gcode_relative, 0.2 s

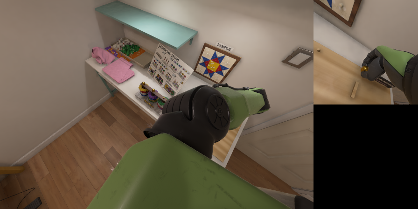R -182 -713 807, 0 1 -100, -20 -98 0, 14, tips 15 32 124, 24 61 125, 6 61 125, -10 42 56. Base. Head -58 60. Camera 85 -57 1547, 26 -42 -87, -85 -53 0

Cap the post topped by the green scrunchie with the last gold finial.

G91 G1 X0.2 Y0.4 Z22.8 A0.0 B0.0 C0.0 S0.0
M100 (thumb) 0.1 2.8 -0.9
M100 (ring) 0.0 1.4 -0.3
